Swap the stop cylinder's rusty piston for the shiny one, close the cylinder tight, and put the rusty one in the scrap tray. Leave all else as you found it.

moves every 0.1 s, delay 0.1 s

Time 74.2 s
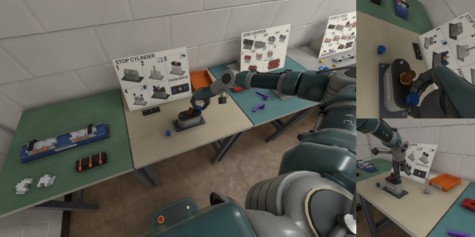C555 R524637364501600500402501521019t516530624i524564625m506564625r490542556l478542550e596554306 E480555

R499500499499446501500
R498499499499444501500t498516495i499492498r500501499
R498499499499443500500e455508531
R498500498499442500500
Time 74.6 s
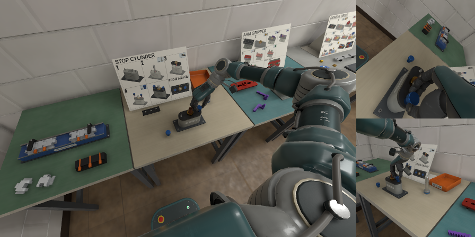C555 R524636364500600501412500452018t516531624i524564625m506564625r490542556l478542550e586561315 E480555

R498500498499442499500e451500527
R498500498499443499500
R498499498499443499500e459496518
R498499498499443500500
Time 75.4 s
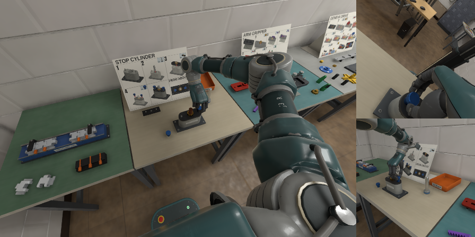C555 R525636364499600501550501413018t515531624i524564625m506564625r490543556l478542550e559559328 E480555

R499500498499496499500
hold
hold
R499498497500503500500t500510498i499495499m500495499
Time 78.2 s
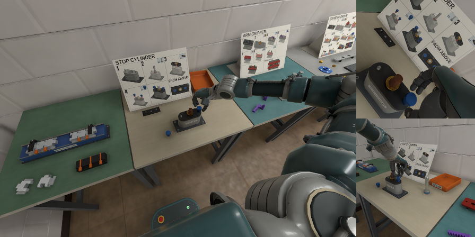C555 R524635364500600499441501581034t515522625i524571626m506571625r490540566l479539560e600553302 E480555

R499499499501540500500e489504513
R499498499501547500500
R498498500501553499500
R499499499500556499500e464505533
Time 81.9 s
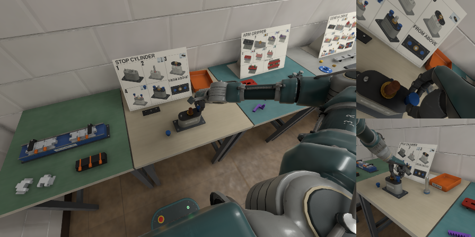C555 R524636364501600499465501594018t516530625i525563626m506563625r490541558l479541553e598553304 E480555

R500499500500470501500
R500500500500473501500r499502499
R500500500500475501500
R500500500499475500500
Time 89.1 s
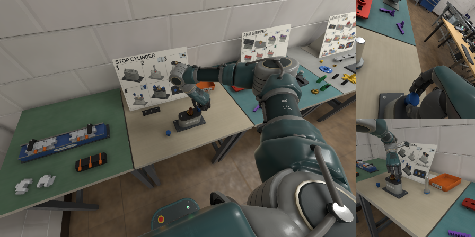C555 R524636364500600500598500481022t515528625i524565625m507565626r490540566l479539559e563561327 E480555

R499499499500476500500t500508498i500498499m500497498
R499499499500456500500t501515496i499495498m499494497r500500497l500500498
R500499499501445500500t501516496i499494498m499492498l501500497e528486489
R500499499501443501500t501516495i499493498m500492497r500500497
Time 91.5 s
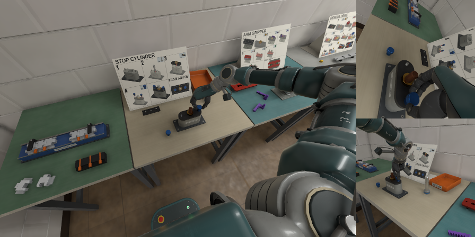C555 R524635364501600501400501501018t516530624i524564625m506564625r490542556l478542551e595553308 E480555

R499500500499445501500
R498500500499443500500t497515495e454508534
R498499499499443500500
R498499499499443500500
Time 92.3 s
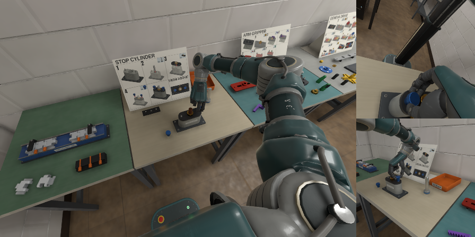C555 R525636365499600501499501400018t515531624i524564625m506564625r490542556l478542551e565560327 E480555

R498499498499443499500
R498499498499457499500
R498499498499478500500
R498500497500494500500
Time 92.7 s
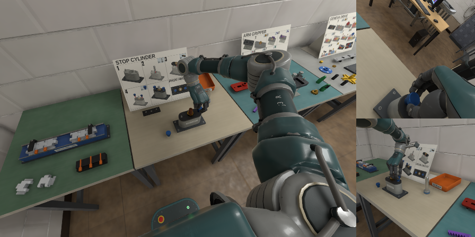C555 R525636365500600500562500421018t514530624i523563625m506564625r490542556l478542551e558558329 E480555

hold
Rt499510497i499496499m500494498r499501500
R498499498t499508498i500497499m500495498r500501500
R498498498500503500500t500502500i500499500m500499500r501500500
R499497498500508500500t500499500i500501500m500501500r500499500
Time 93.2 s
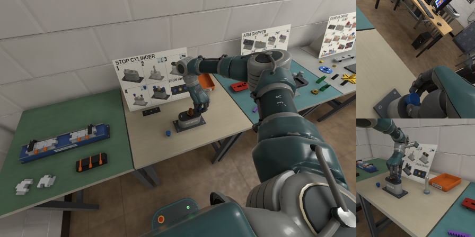C555 R525636364500600500563500422019t514530624i523563625m506564625r490543556l478542551e558558329 E480555

R499496498500514500500i500501500m500501500
R500495498500521500500t500499500i500502500m500502500e502502500
R500496498500536500500t500498500i500502500m500502500e505502499
R500498499500549499500t500494500i500505500m500505500r500499502l500499501
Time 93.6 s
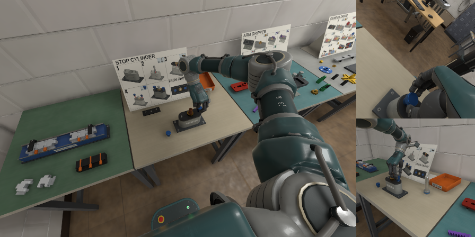C555 R524635364500600500548500412022t514528624i524565625m506566625r490542556l478542551e559558329 E480555

R501499499500556499500i500505500r500499504l500499503
R501500499500558500500t501496500i500503500r500499507l501498506
R501499498501558500500i500501500r500499506l501499504e539502482
R500499498501558500500
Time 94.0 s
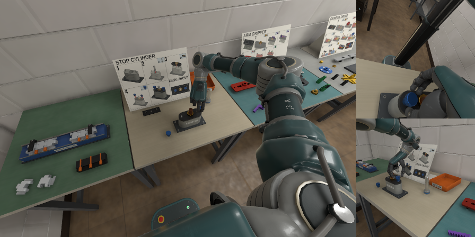C555 R525635364501600500477500403033t514523624i524570625m506571625r490541560l478541554e567561325 E480555

R499499498501558500500r500499503l500500502e544497475
R500499499500558501500r500500502
R500499499501558501500r500500502e543493468
R499500499501556500500i500501500l500500502
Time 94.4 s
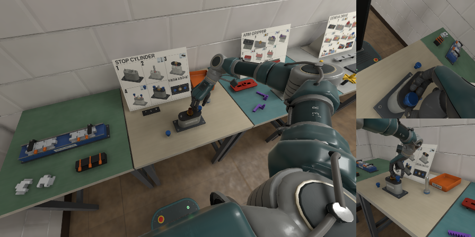C555 R524634364501600500414501449033t515522624i524570625m506570625r490540565l478540557e584559316 E480555

R499499498501551500500r500500501
R499499498501545500500e522488479
R500500498501540500500l501499501
R499499499501534500500
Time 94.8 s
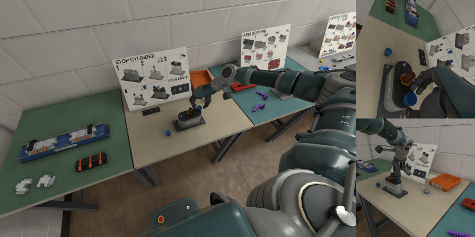C555 R524634365501600499402501519034t515522624i524571625m506571625r490540566l478540559e597555306 E480555

R499499498501530500500
R499499498500528500500
R499499498500527500500e501494498
R499499498500528500500
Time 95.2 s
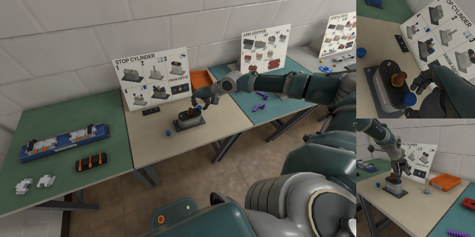C555 R524634365500600500419500559034t515522624i524571625m506571625r490540566l479539560e600552302 E480555

R498499499501529500500
R499500499501530500500
R499499499501533500500
R499499499500540500500e489502514
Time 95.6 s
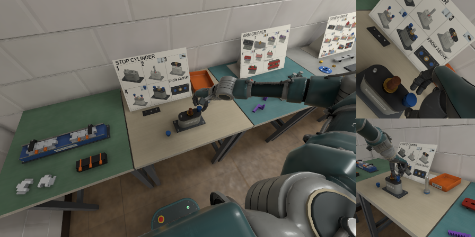C555 R524635364500600500448500585034t515522624i524571625m506571625r490540566l479539560e600553302 E480555

R498499499500547500500
R498499500501552499500
R499499499500556499500
R499499499500558499500e461504533
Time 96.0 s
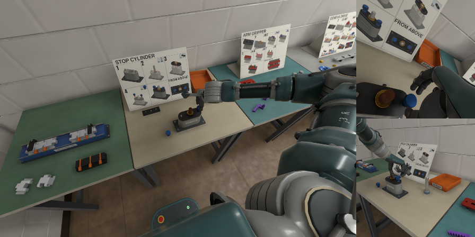C555 R524634365499600500507500600034t515522624i524571625m506571625r490540566l479539560e593554309 E480555

R499500498500558499500
R499500498500558499500
R500500497499558499500e461511522
R500499498499558499500
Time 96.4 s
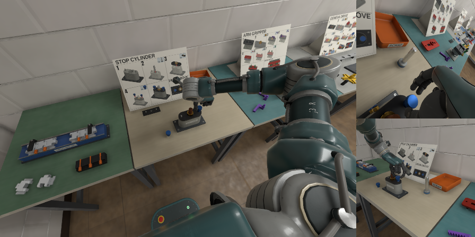C555 R524634365499600501577500564034t515522624i524571625m506571625r490540566l479539560e578557321 E480555

R499499498499557499500
R498503497499546500500e476513509
R498505497499531500500
R499504498499515500500
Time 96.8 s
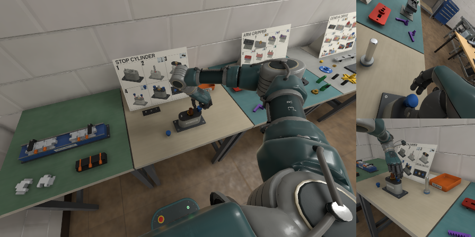C555 R525634365500600501600500501034t515522624i524571625m506571625r490540566l479539560e566562326 E480555

hold
hold
hold
Rt500505500i500496500m500495500
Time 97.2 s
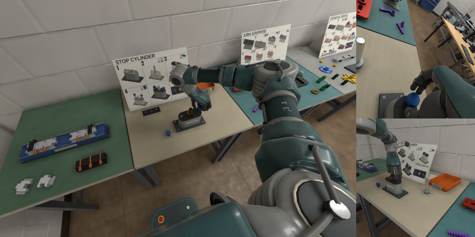C555 R524636364500600500598500481034t515522624i524571625m506571625r490540566l479539560e564563327 E480555

hold
Rt500505500i500496500
Rt500504500i500496500m500495500
Rt500504500i500496500m500495500
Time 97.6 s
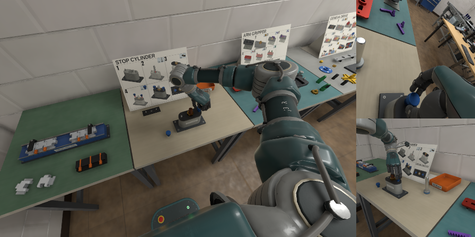C555 R524636364500600500598500481024t515527624i524567625m506566625r490540566l479539560e564563327 E480555

Rt500504500i500496500m501500500
R499499498501490500500t500499500i500496500m500501500
R499499499501470500500t500502499i499500500m500499499
R500499499500452500500t500507498i499497499m500494498r500500499l500500499e521486493
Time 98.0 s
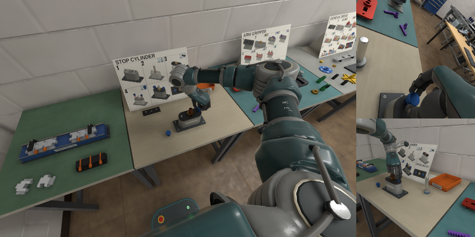C555 R524636364500600500599500486022t515528625i524564626m506566626r490540566l479539560e565563326 E480555

R500499499500444500500t501514496i499494498m500492497r500500497l500500497
R500499499500443500500t501519495i499492498m500491497l501500497
R500499499500443500500i499493498r500500497e537489480
R500499499500443500500r500500497l501501497
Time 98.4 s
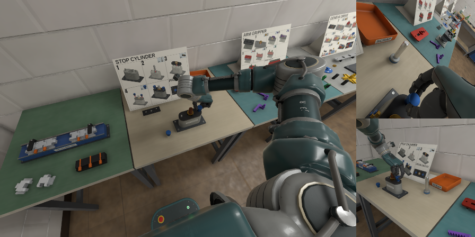C555 R524636364500600499578500563018t516530624i524562625m506564625r490540563l479539557e575558323 E480555

R501499500500444500500
R501499500500444501500t500518494r500500497e542493467
R501500500500443501500r500500497l500500498
R501500500501446501500
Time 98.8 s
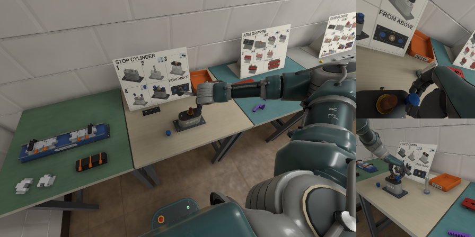C555 R524636364500600499510501600018t517530625i524562625m506563625r490540560l479540554e590554312 E480555

R501500500501453501500t499518494r500501497l500500498
R501500501500460501500
R501500501500465501500
R501500501500470501500t498517494r499501499l500501499
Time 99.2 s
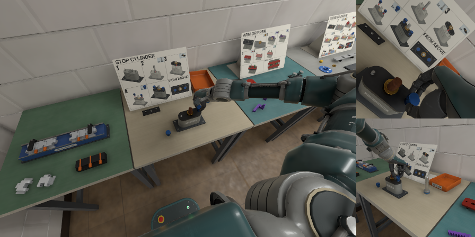C555 R524636364501600500448501585018t517530624i524563625m506563625r491541557l479540552e599553303 E480555

R501500501500473500500
R501500501500475500500
R501500501500475500500r500502499l500501499
R501500501499473501500
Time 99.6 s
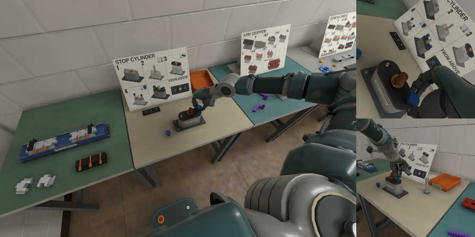C555 R524636364501600500420500560018t517530624i524563625m506563625r490541557l478541551e600551303 E480555

R500500501499471501500
R500500501499469501500
R499500501499465500500
R499500501499457500500
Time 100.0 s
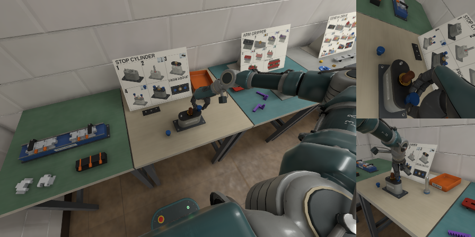C555 R524636364500600500402500522018t517530624i524563625m506564625r490543556l478542551e598553305 E480555

R499500501499450501500t497517495e470510528
R499500501499445501500
R499499500499443501500
R498500500499443500500e452507532
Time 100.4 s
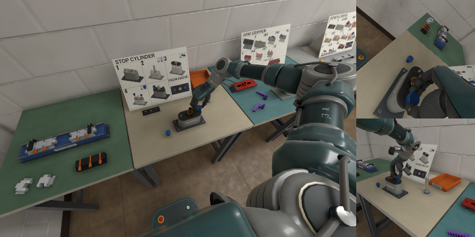C555 R524635365500600501412500453018t517531624i524563625m506564625r490543556l478542551e587557315 E480555

R498500499499443500500
R497499499500443500500
R498500499499443500500t498515495i499493498m499490496e457502519
R498499499499443499500
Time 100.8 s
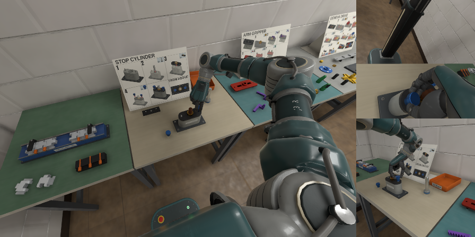C555 R525635364499600501472501404018t515531624i524563625m506565626r490543556l478542551e570559324 E480555

R497499498499443499500e467493512
R497498498500443499500
R497497498500450500500
R498495498499470499500
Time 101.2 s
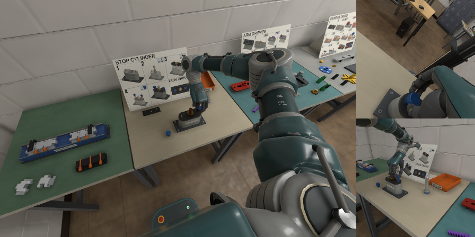C555 R525636364500600501548501413018t514531624i524563625m506565626r490543556l478542551e559557329 E480555

R498493498499489499500t501516495
R498492498
R499492498500500500500
hold
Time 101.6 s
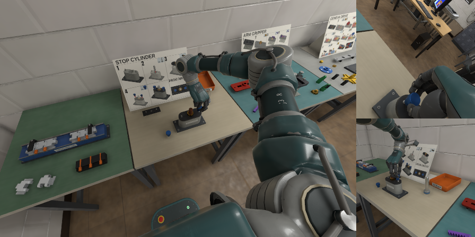C555 R524633364500600500563500422018t513531624i524563625m506565626r490543556l478542551e558555329 E480555

hold
hold
R500494498500510500500
R501490496500522500500e506498498
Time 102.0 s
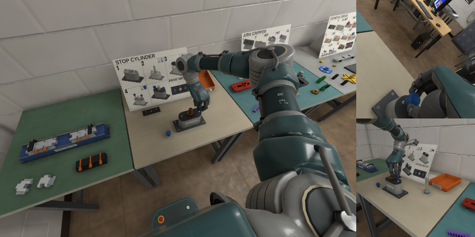C555 R524633364500600500563500422018t513531624i524563625m506565626r490543556l478542551e558555329 E480555

R507493490501537500500t503516495m500489496e518500495
R511499484500547500500e530503489
R514506481500552500500e539508484
R513510482500554500500e542509480
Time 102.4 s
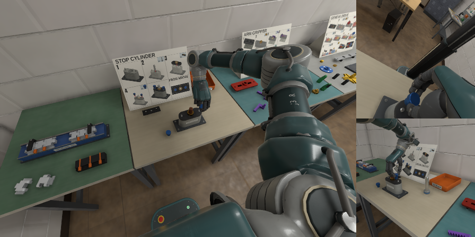C555 R527630361500600500523500403018t515531624i524563625m506565625r490543556l478542551e566553327 E480555

R512516482500555500500e545509475
R511517483500555500500e546505470
R510517484500555500500
R510518485500555500500
